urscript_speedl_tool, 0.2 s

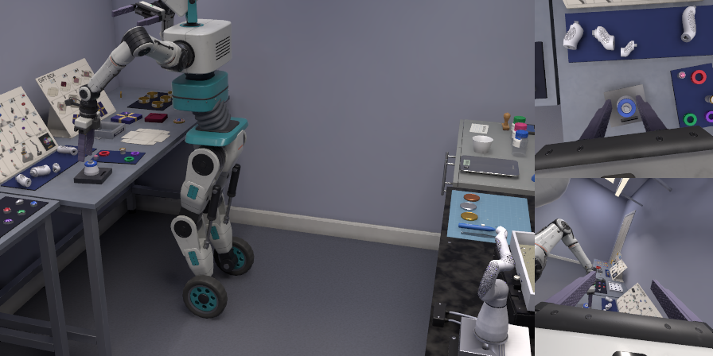R -580 498 2862, -55 7 -83, -82 -21 52, 128. L -699 946 2454, -18 98 6, 19 -2 98, 56. Base. Camera 1041, 0 39 92, 100 0 0

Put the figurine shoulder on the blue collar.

speedl(in_tool([0.000, 0.000, 0.000, 0.00, 0.00, 0.00]), a=5) # right
rq_move(0) # right
speedl(in_tool([0.152, -0.035, 0.034, -0.11, 0.03, -0.54]), a=5) # left
rq_move(143) # left
set_base([0.000, 0.000, 0.00])
